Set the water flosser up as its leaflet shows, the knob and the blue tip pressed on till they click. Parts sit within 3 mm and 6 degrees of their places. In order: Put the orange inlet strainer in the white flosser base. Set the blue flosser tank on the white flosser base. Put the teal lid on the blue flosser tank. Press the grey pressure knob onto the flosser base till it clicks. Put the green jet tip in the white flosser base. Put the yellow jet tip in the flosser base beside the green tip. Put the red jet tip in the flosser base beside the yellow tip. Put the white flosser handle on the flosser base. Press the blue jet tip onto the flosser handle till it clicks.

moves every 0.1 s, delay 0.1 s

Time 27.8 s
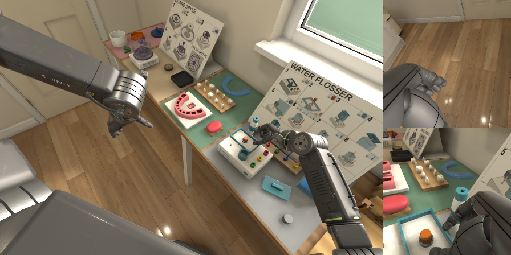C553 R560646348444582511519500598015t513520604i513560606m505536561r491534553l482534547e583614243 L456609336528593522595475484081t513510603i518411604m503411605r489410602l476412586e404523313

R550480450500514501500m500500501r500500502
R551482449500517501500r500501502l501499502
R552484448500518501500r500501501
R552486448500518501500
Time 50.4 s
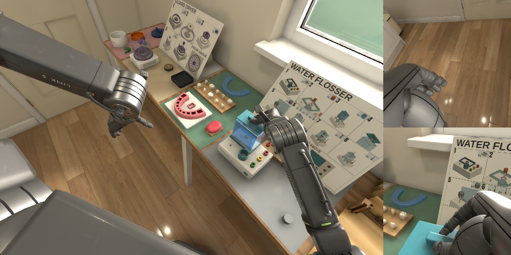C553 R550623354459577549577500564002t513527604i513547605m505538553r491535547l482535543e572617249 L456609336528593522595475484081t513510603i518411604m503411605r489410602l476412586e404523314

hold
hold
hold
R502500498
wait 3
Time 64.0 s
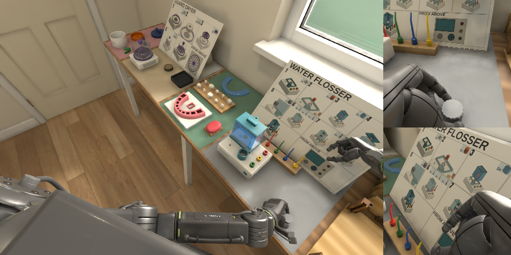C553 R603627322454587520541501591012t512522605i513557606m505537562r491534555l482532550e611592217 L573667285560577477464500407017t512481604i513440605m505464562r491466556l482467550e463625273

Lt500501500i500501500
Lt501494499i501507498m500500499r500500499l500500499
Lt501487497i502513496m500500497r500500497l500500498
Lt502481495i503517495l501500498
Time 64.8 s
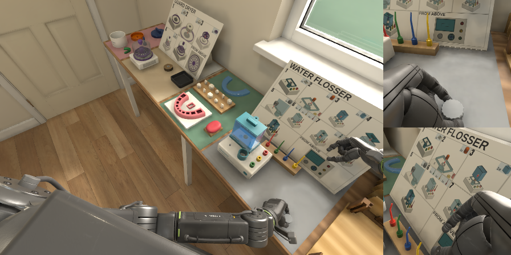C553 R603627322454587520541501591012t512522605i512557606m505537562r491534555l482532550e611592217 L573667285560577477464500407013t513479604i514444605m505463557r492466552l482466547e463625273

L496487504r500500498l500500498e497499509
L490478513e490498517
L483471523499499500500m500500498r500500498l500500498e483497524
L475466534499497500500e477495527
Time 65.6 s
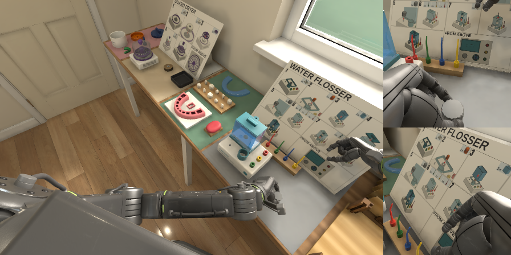C553 R603627322454587520540501591012t512522605i512557606m505537562r491534555l482532550e611592217 L561650303561577481471500404013t513479604i514444605m505462553r492465548l482466543e452622285

L463467550500490500500m500500499r500499499l500499500e474490523
L462472552500490500500e474489523
L462477553500490500500e474488522
L462487555501490500500e475488519
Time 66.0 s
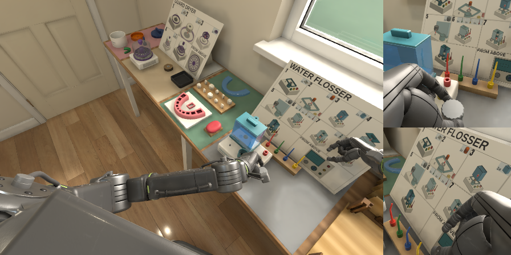C553 R603627322454587520540501591012t512522605i512557606m505537562r491534555l482532550e611592217 L550640320563577488482499402013t513479604i514444605m505462552r492464547l482465543e443619293

L463496556501490500500e476488516
L466508555501490500500e480490511
L469518552500490500500e484493508
L474523544500492500500
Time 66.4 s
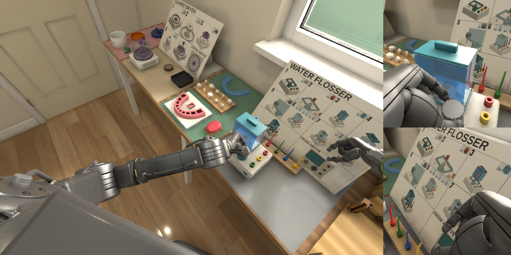C553 R603627322454587520540501591012t512522605i512557606m505537562r491534555l482532550e611592217 L540640336564577495492500400013t513479604i514444605m505462552r492464547l482465543e437616297

L479524535500494500500
L486519524500496500500
L490514516
L494508509
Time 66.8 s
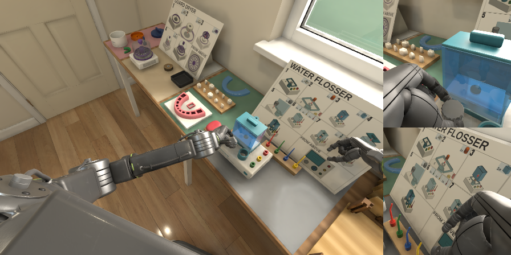C553 R603627322454587520541501591012t512522605i512557606m505537562r491534555l482532550e611592217 L534647347564577498498499400013t513479604i514444605m505462552r492464547l482465543e434615298

hold
hold
hold
hold
L499500499
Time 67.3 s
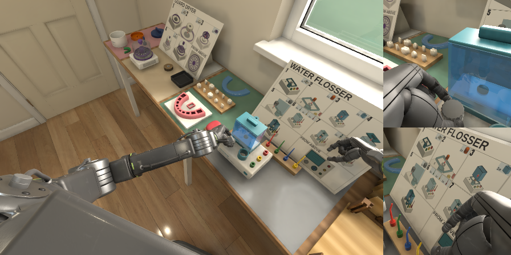C553 R603627322454587520541501591012t512522605i512557606m505537562r491534555l482532550e611592217 L533649349564577499499499400013t513479604i514444605m505462552r492464547l482465543e434615298

L500501499
L500503499
L500504499
L500506499
L500506499
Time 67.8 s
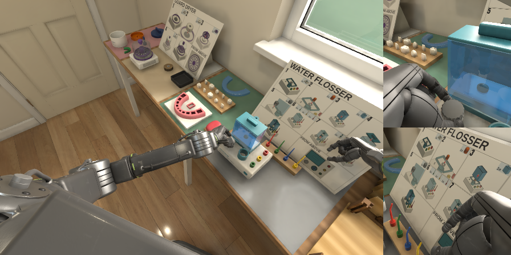C553 R603627322454587520541501591012t512522605i512557606m505537562r491534555l482532550e611592217 L534650349564577499499499400013t513479604i514444605m505462552r492464547l482465543e435615298

L500507499
L499507500t503482495i501516495
L499507500
L499507499
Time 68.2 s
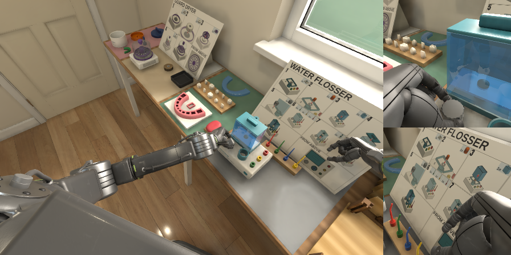C553 R603627322454587520541501591012t512522605i512557606m505537562r491534555l482532550e611592217 L534653349564577499499499400013t514479604i512444605m505462552r492464547l482465543e435615297

L499507499
L499507499
L499507499
hold
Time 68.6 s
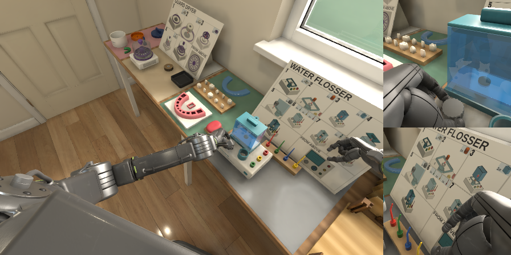C553 R603627322454587520541500591012t512522605i512557606m505537562r491534555l482532550e612592217 L534654349564577499499500400012t515478604i512444605m505462552r492464547l482465543e436616297

Lt499483495
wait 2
L500501500t499492498i502509498
L500499500t500501500i500501500
Li500499500
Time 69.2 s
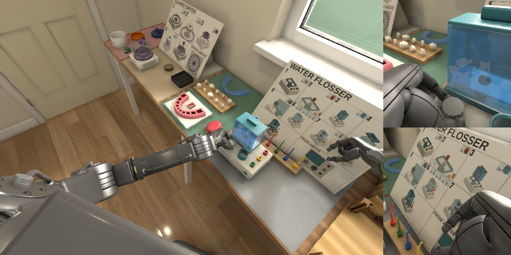C553 R603627323454587520541500591012t512522605i512557606m505537562r491534555l482532550e612592217 L534654350564577499499500400012t516478604i512444605m505462552r492464547l482465543e436616297

Lt500501500i500498500
Lt500501500i500498500
L498498499t500502500i500497500
L491495500t499506500i500494500m500501504r500500501l500502502
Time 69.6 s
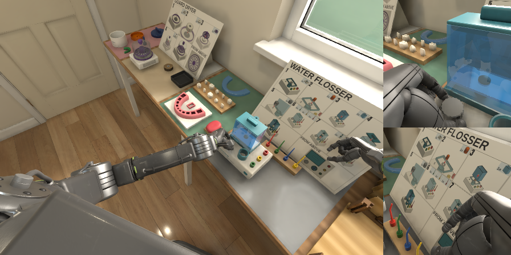C553 R603627322454587520541501591012t512522605i512557606m505537562r491534555l482532550e611592217 L534654349564577499499499400016t516481604i513442605m505462552r492464547l482465543e436616296

L482491501t498505500m500500505r500502505l500501502
L470487503t498503500m500500505l501502504e471489504
L460484506t498501500m500500505r500501503e462484505
L450482510m500500505r500500502l500500502e454478506
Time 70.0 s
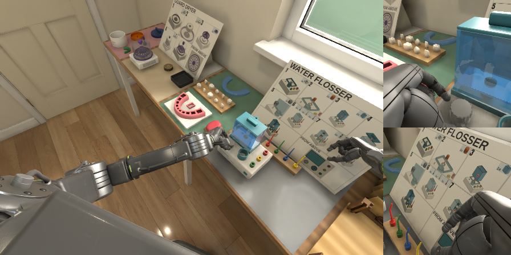C553 R603627322454587520540501591012t512522605i512557606m505537562r491534555l482532550e611592217 L528651350564577499499500400024t514486604i513436605m505463557r492466552l482467546e428613297

L445481514r500500502l500500501e451473506
L448482515m500500502l500500501e455472505
L455484513r500500502l500500501e463474504
L467488510r500500502l500500501e473480503
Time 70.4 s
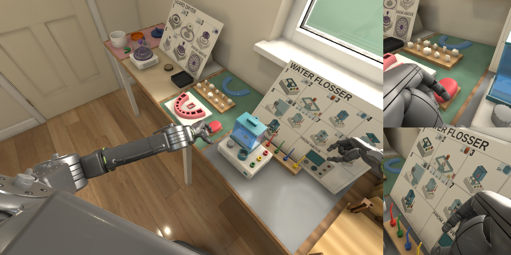C553 R603627322454587520540501591012t512522605i512557606m505537562r491534555l482532550e611592217 L512646354564577499499500400024t513486604i513436605m505463562r492466554l482467548e414605299

L478491507l500500501
L488495504l500500501
hold
Ll501500501
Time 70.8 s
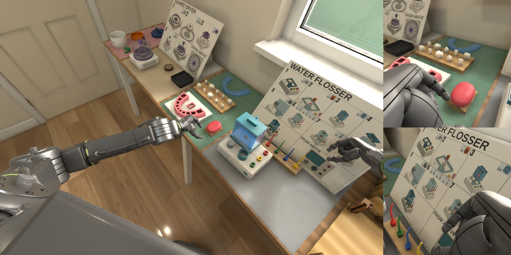C553 R603627322454587520540501591012t512522605i512557606m505537562r491534555l482532550e611592217 L505643357564577499499499400024t513486604i513436605m505463562r492466555l482467549e409602299

L499499499
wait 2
R492504507499498497500
R483509516497495494500
R471516529494492490500
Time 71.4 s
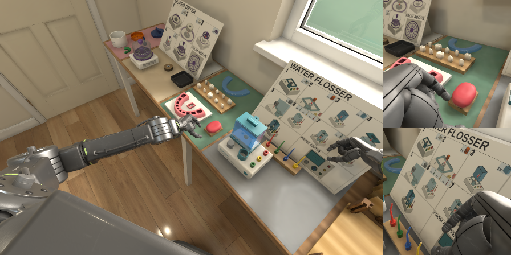C553 R603627323455587519540500592012t512522605i512557606m505537562r491534555l482532550e611592217 L504643357564577499499499400024t513486604i513436605m505463562r492466556l482467550e409601299

R463520538492490487500 L499500500
R461519539492490487500
R465517534493491488500
R473512524496494491500
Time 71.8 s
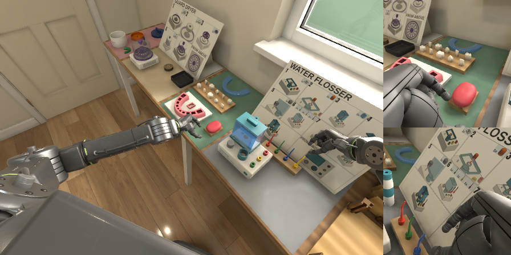C553 R593634333464593508531504595012t512522605i512557606m505537562r491534555l482532550e606597232 L504643357564577499499499400024t513486604i513436605m505463562r492466556l482467550e409601299

R482508516498496493500
R490504508499498496500
hold
R498500501
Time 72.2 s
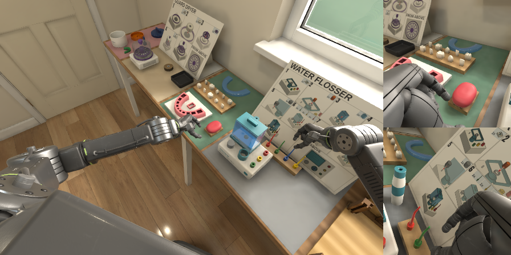C553 R586637340472596502526505596012t512522605i512557606m505537562r491534555l482532550e602599241 L504643357564577499499499400024t513486604i513436605m505463562r492466556l482467550e409601299

hold
hold
hold
R499508503
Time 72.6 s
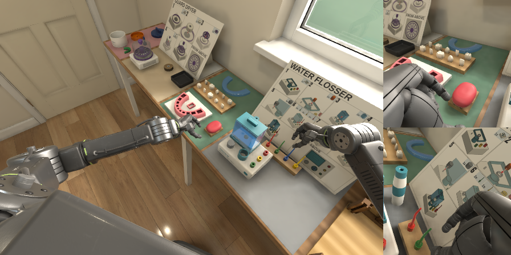C553 R586637340472596502526505596012t512522605i512557606m505537562r491534555l482532550e602599242 L504643357564577499499499400024t513486604i513436605m505463562r492466556l482467550e409601299

R499517507
R499526509
R498531509
R495536508
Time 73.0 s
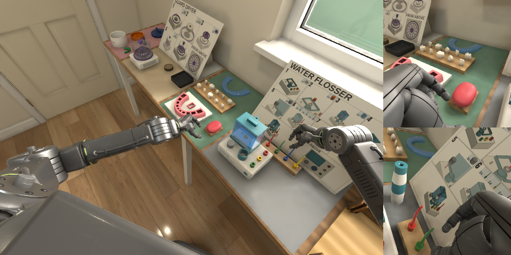C553 R586644343472596502526506597012t512522605i512557606m505537562r491534555l482532550e599601244 L504643357564577499499499400024t513486604i513436605m505463562r492466556l482467550e409601299

R491539508
R490538506
R490535504
R493527501
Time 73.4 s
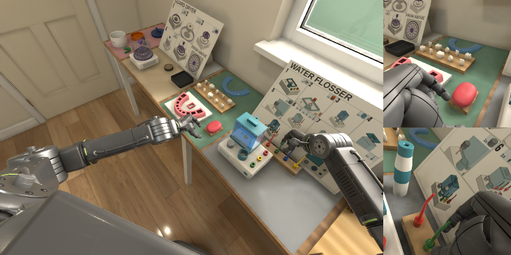C553 R583655345472596502526506597012t512522605i512557606m505537562r491534555l482532550e595604247 L504643357564577499499499400024t513486604i513436605m505463562r492466556l482467550e409601299

R495519500t500503500i500496500
R498511499t500506500i500494500
Ri500494500
R500502499t500505500i501494500
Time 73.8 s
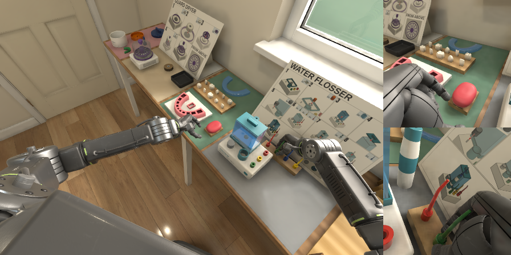C553 R582662346472596502526505596005t512526605i513552606m505537562r491534555l482532550e591606248 L504643357564577499499499400024t513486604i513436605m505463562r492466556l482467550e409601299

Rt500502500
Rt501505498i501494498m500500499l500500499
Rt501510497i502490496m500500497r500500498l501500498
Rt501513495i502488495
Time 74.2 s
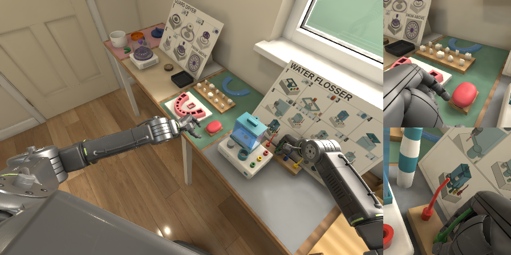C553 R582662346472596502526505596004t513527605i513550606m505537562r491534555l482532550e591606248 L504643357564577499499499400024t513486604i513436605m505463562r492466556l482467550e409601299

Rm500500497r500500497l501501498
Rt501513496m500500497l501500498
Rr500500498l501500498
Ri502488496m500500497r500500498l500500498
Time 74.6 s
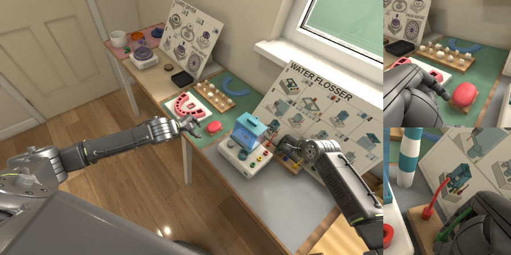C553 R582662346472596502526505596003t513528604i513550605m505537558r492534552l483533547e591606248 L504643357564577499499499400024t513486604i513436605m505463562r492466556l482467550e409601299

hold
R500496499m500500498r500500498l500500498
R500489499m500500498r500500498
R499481499
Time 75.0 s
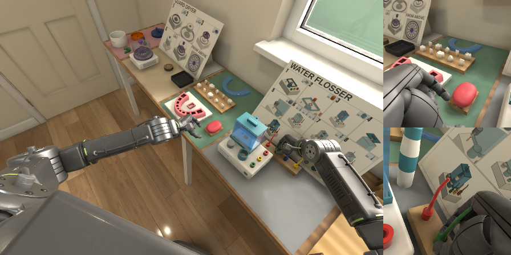C553 R582661346472596502526505596003t513528604i514550606m505537555r492534550l482533545e591606248 L504643357564577499499499400024t513486604i513436605m505463562r492466556l482467550e409601299

R498473498m500500498r500501498l500501499
R494467495501499500500
R489461491501498500500e513492492
R477462485502497500500e512495488
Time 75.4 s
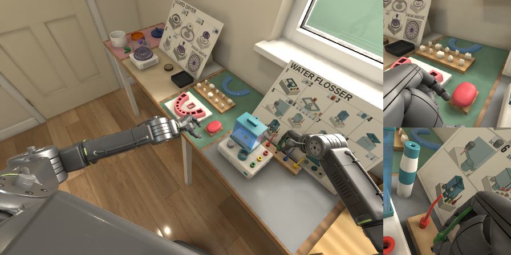C553 R580652345472596503525504597003t513528604i514550606m505537553r492534548l482534544e594604246 L504643357564577499499499400024t513486604i513436605m505463562r492466556l482467550e409601299

R465467477502497500500t502512496m500501499r500501499l500501499
R453476470502497500500
R446485465502497500500
R446493465502496500500
